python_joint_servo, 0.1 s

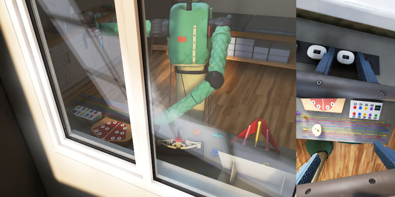R joints -63 79 91 123 101 -116 24, 444 -640 1391, 0 0 -100, 0 -100 0, 110. L joints 75 0 -123 69 21 -44 -78, 879 -225 808, 71 -23 -67, -31 -95 0, 43. Torso joints 860. Base. Camera 2169 186 2097, -82 -22 -53, -22 97 -7
right.servo_j([-1.096, 1.379, 1.589, 2.138, 1.761, -2.022, 0.418])
right.gripper.move(0.110)
left.servo_j([1.303, -0.005, -2.147, 1.204, 0.372, -0.771, -1.360])
left.gripper.move(0.043)
torso.move(0.860)
base.move(0.000, 0.000, 0.000)

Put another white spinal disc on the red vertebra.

right.servo_j([-1.096, 1.379, 1.589, 2.137, 1.761, -2.022, 0.417])
left.servo_j([1.303, -0.007, -2.148, 1.203, 0.374, -0.771, -1.361])
left.gripper.move(0.003)
